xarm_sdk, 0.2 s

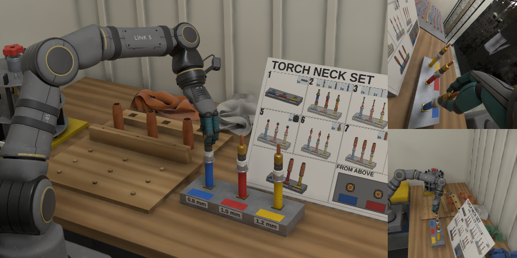R 457 -162 154, 0 0 -100, -63 -78 -1, 15, tips 13 25 104, 18 53 105, 4 52 105. Base. Camera -610 -789 792, 76 47 -45, 51 -86 -5
arm.set_servo_cartesian([457.0, -161.5, 154.4, -179.7, 0.0, -39.0])
arm.set_gripper_position(156)
arm.move_thumb(13.2, 25.1, 104.5)
arm.move_index(18.2, 53.4, 105.1)
arm.move_middle(3.5, 51.5, 104.9)
base.move(0.0, 0.0, 0.0)

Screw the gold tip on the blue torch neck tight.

arm.set_servo_cartesian([455.9, -160.3, 153.7, -179.8, 0.0, 1.3])
arm.set_gripper_position(211)
arm.move_thumb(13.2, 22.1, 104.5)
arm.move_index(18.2, 55.3, 105.2)
arm.move_middle(3.6, 54.5, 104.9)
base.move(0.2, 0.2, 0.0)
